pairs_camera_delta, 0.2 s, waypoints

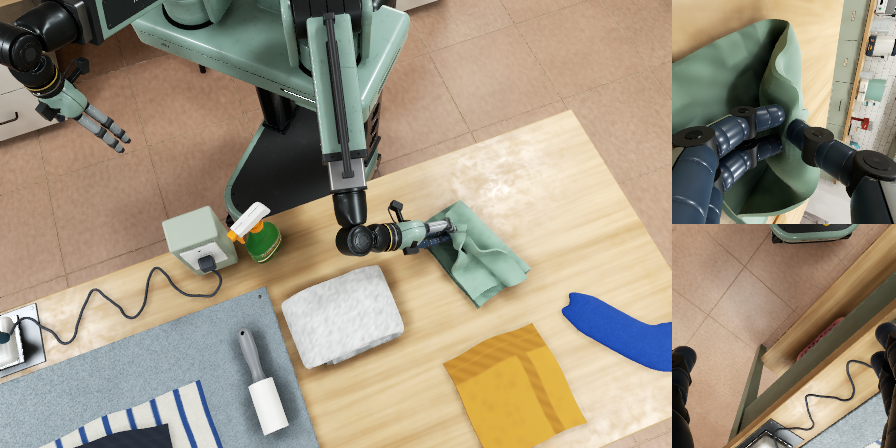R -489 -188 1006, 2 34 94, 91 38 -16, 126, tips 0 -75 146, 12 74 147, -12 74 147. L 251 16 1132, 88 -7 48, 41 -41 -82, 0, tips 0 10 144, 12 -8 144, -12 -7 144. Camera 2008, -2 -34 -94

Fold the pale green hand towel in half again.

R: position x=+0 y=+0 z=+0 | L: position x=+11 y=+8 z=+0 thumb thumb_x=+0 thumb_y=-24 thumb_z=-14 index index_x=+0 index_y=+16 index_z=-8 middle middle_x=+0 middle_y=+16 middle_z=-7
